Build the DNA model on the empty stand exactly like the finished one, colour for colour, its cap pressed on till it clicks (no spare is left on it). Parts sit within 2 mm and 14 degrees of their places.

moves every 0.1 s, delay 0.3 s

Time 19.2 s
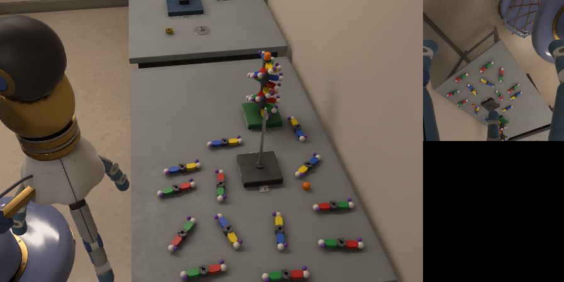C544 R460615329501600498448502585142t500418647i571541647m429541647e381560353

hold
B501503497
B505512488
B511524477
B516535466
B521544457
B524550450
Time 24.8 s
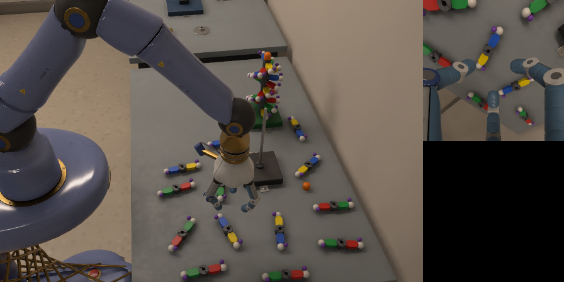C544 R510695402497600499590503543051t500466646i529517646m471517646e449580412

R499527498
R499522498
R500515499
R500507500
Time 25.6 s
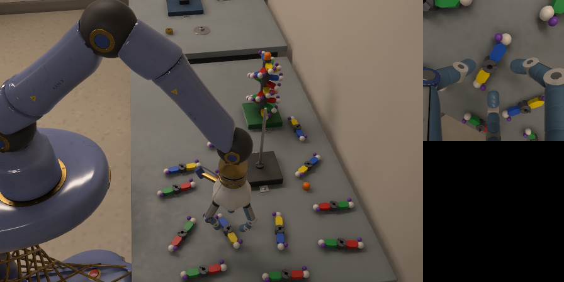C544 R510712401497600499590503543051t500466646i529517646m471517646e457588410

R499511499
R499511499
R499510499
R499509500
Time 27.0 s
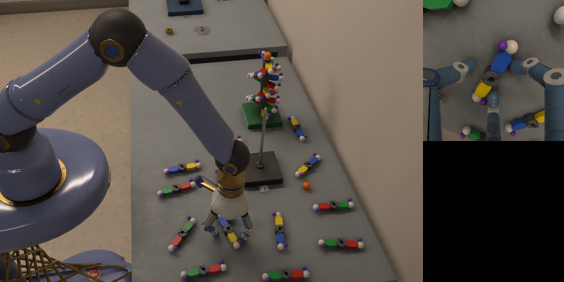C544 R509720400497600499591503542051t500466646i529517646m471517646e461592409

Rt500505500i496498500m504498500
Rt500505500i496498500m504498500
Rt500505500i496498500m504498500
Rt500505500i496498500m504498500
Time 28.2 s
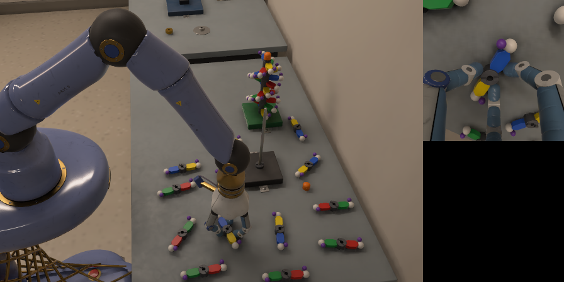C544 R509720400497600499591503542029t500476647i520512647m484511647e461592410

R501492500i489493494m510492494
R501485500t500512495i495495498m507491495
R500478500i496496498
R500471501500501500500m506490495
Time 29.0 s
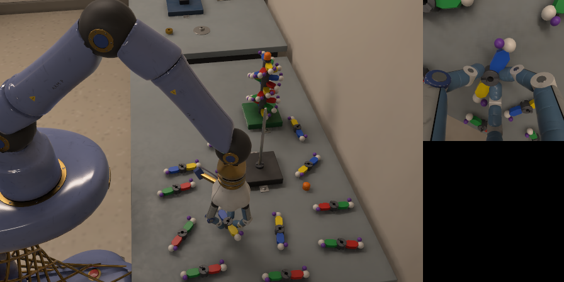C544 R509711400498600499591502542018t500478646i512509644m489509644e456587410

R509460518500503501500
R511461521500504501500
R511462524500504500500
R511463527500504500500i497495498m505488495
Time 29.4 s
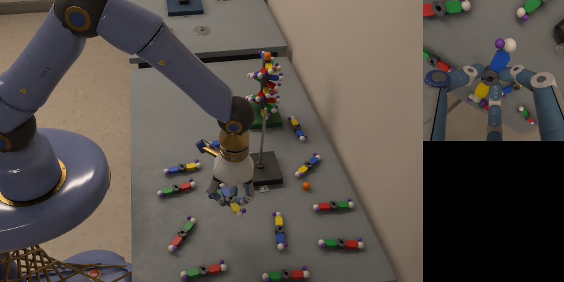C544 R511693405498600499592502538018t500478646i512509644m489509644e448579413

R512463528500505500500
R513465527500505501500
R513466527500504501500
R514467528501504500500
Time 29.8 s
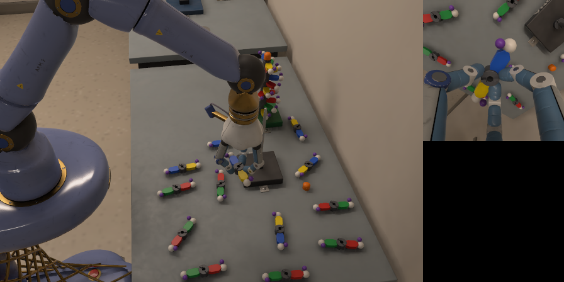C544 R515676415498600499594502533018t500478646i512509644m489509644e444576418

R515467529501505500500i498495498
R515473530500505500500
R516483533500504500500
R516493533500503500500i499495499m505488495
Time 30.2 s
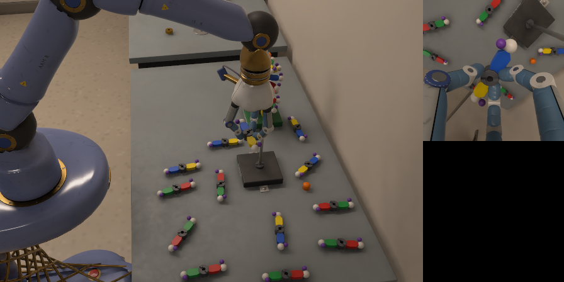C544 R521661427498600499596502526018t500478646i512508644m488508644e444576422

R514499530500502500500
R511502526501502500500
R509503521t500511496i501496500m504491497
R508503516t499510496i504497501m502493498
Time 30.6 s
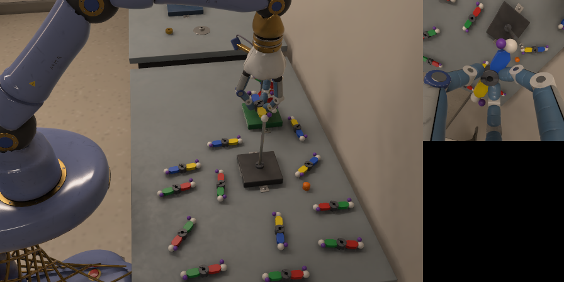C544 R527652441497600499598503520018t500478646i512508644m488508644e449582427

R506503512500500499500
R503502507t499511495i503497500
R501501503t499512495
hold
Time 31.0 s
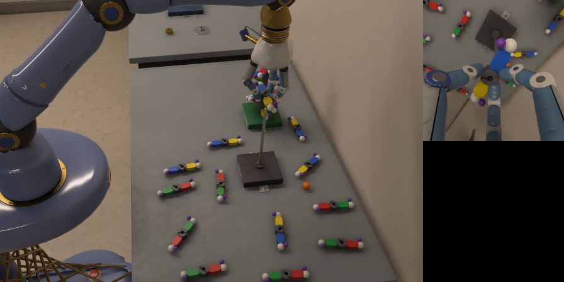C544 R531654450497600500598503518018t500478647i513508645m488508645e454588432

hold
hold
R500503499500501501500
R500506498501502502500
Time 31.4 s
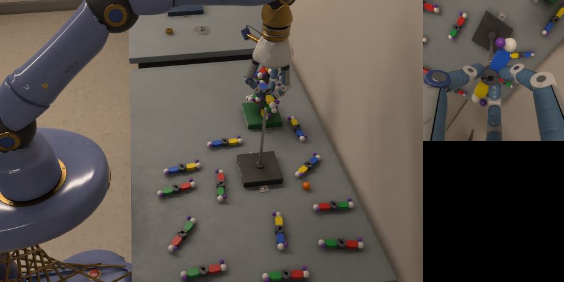C544 R532654452498600500598502518019t500478646i514508645m489509645e455589433

R501509498501502503500
R501511498501502504500
R501511498501503503500
R500508498501502502500
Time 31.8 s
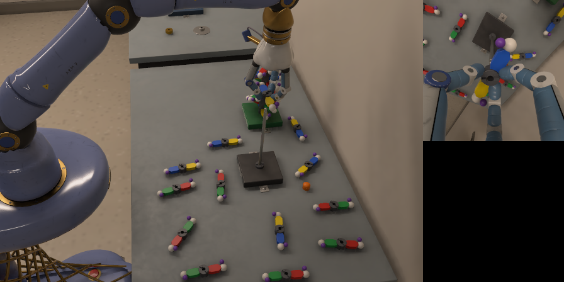C544 R532656452496600501599504516019t500478646i514508645m489509645e456590433

R499506499501501502500
R500505500501501502500
hold
hold
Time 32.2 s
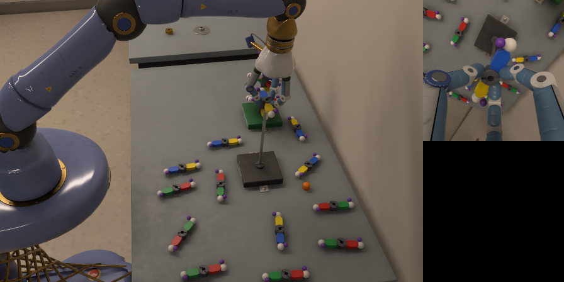C544 R532660451492600502599508514019t500478646i514508645m489509645e458593432

hold
R500502499
R499504499
R499505500
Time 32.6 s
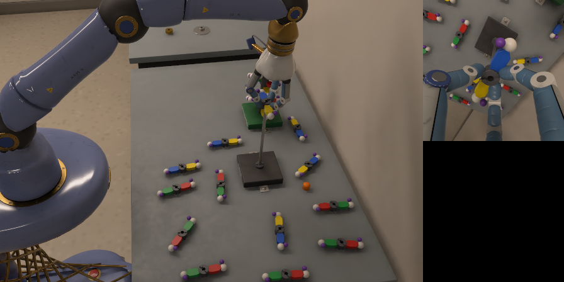C544 R532661451490599503599509513019t500478646i514508645m489509645e460594432

R500505501
R501505501
R500504500
R500504499
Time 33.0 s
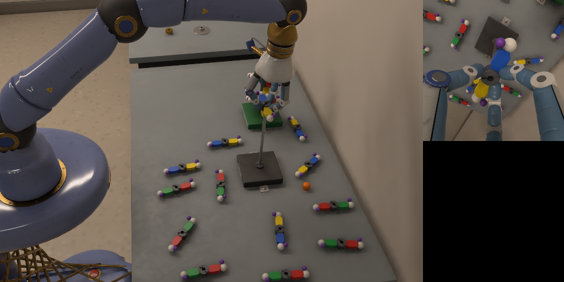C544 R532663451490599503599509513019t500478646i514508645m489509645e459594432

R500505499
R500505499
R500505500t500510496i501497500m502491497
Rt500512495i500496499m503490496
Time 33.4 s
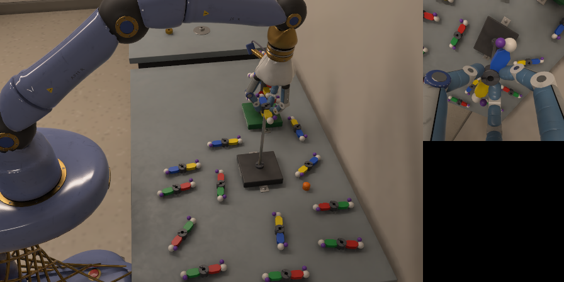C544 R532665451490599503599509513019t500478646i514508645m489509645e460594432

Rt500510496i501497500m501492498
R500501500i500497499m502491497
Rt500512495i499496499m503490497
Rt500513494i498495498m504489496
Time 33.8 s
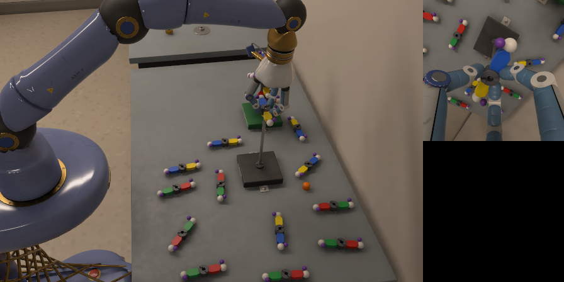C544 R532666451490599503599509513018t500478646i514508645m489509644e460594432

Ri498495499
R501502500m504488496
hold
R501503500
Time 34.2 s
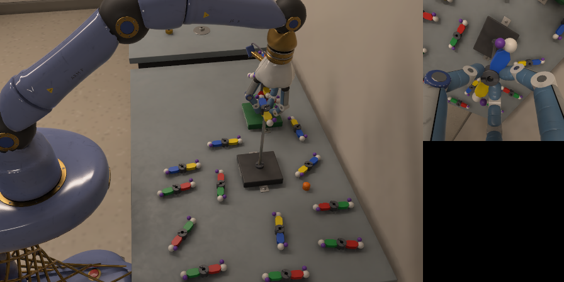C544 R532666451490599503599509513018t500478646i514508644m489509644e460594432

R501504500
R500505500
R500502500t500512495i501497500m502491497
Rt500510496i502498500m500493498
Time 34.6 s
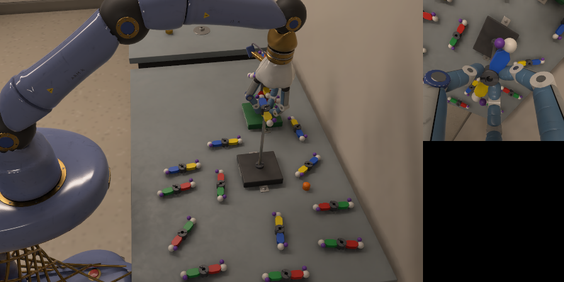C544 R533667451490599503599509513018t500478646i513508645m489508644e460595432

hold
hold
R500503499t500511495
R500506499
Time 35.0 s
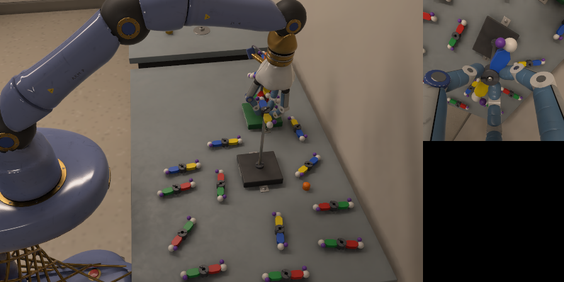C544 R533668451490599503599509513019t500478646i514508645m489508645e460595432

R500510499499500500500
R500513499
R500516499499500501500
R499517500499500501500
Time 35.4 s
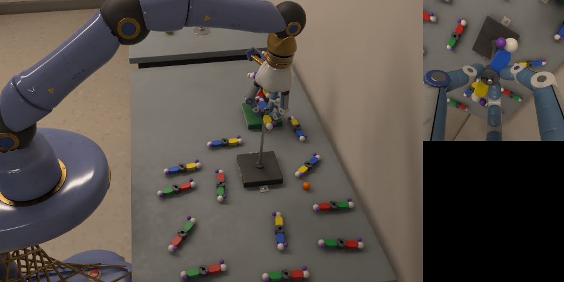C544 R533669451490599503599509513019t500478646i514509645m489508644e460595432

R499518500498500500500t500512495i500496499m501492498
R500517500t500513494i499495498m502491497
R500516500499500500500t500512495i500495499m501492498
R500514499499500500500i499495498m502491497
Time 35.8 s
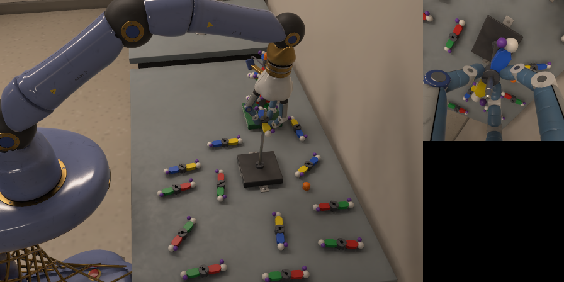C544 R532677451489599501599511512019t500478646i514509645m489509644e461597433

R500511499t500510496i501496500m500492498
R500509500m501492498
Rt500512495i499495499m502491498
Ri500495499m500492498
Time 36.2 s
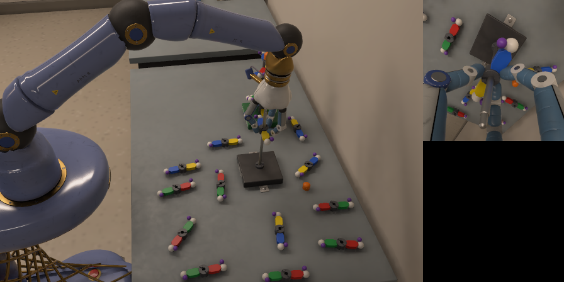C544 R532683451489599499599511512018t500478646i514509645m489509644e463599434

Rt500510496i501496500
Rm500492498
Rt500508497i501497500m501496499
Rt500503499i500499500m500498500
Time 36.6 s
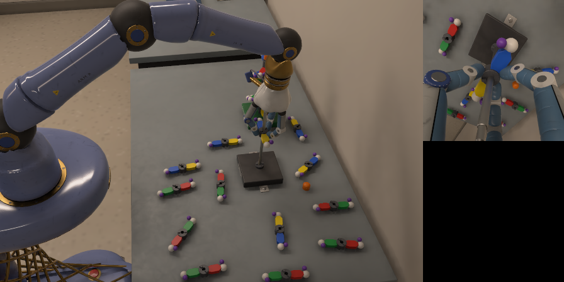C544 R532685451489599499599511512019t500478646i514509645m489509644e463600435

Rt500499500i501500500m499500500
Rt500499500i501501500m498500500
Rt500498500i502501500m498500500
Rt500498500i503501500m497501500
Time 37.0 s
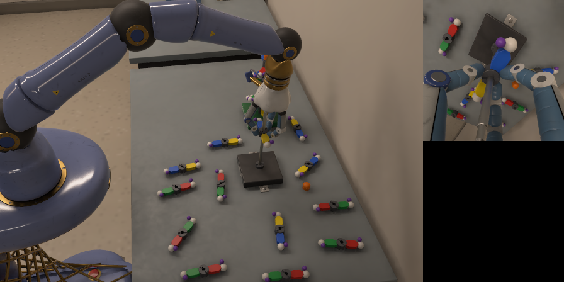C544 R532685451489599499599511512020t500478646i514509646m489510645e463600435

Rt500495500i508503500m492503501
Rt500489500i515507501m482508502
Rt500492500i517508501m479508501
Ri509505501m488505501
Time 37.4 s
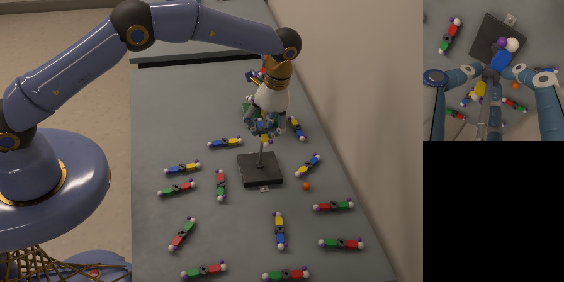C544 R533685451489599499599511512024t500475647i516511645m487511644e463600434

Ri502501500m497501500
hold
hold
hold
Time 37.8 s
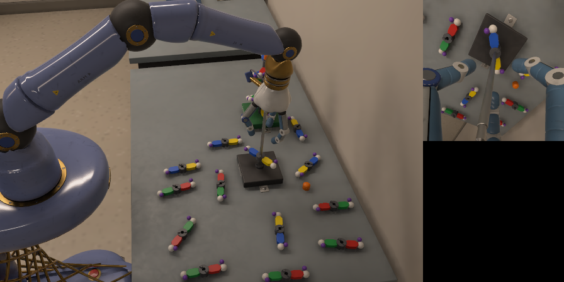C544 R532685451489599499599511512054t500466647i531518646m469518646e463600435

hold
hold
R497500501499502499500
R495501502498505498500
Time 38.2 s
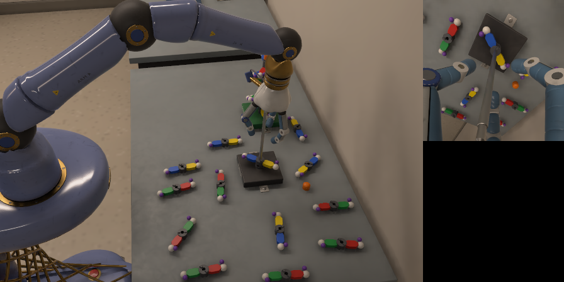C544 R532685451489599499599511512052t500466647i530517646m470517646e463600435

R493500504498509496500
R492500506498511495500
R490499507497514494500
R489499508497516493500
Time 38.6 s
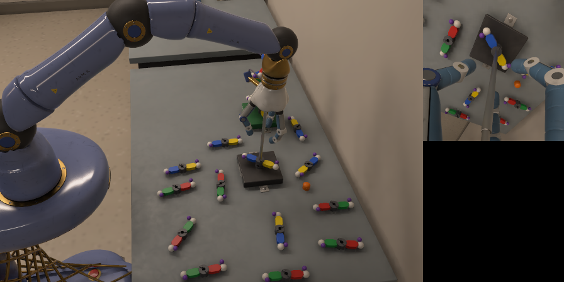C544 R531685452491600498599509507052t500466647i530517646m470517646e462598435

R488499508498516492500
R487499508498516492500
R487499508498516492500
R488500508499515493500
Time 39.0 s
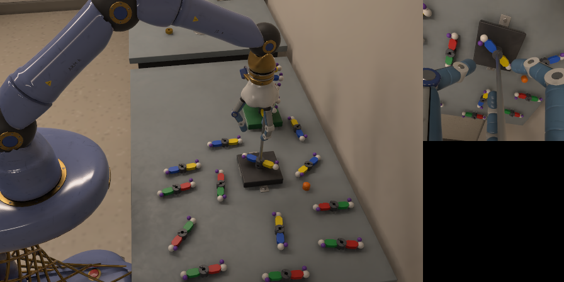C544 R527685455500600495599499485052t500466647i530517646m470517646e455592439

R491507506499512494500
R495515503499508496500
R498523502
R499528501
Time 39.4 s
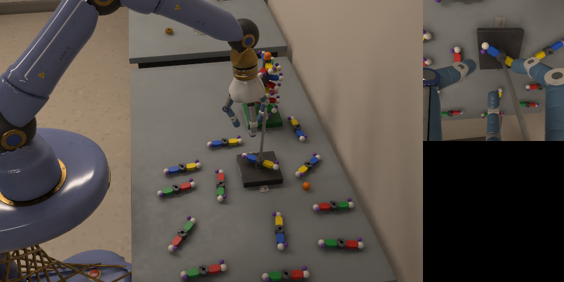C544 R522686459510599492592488463052t500466647i530517646m470517646e447586444

R500529500
R500529499
R500527499
R501526500
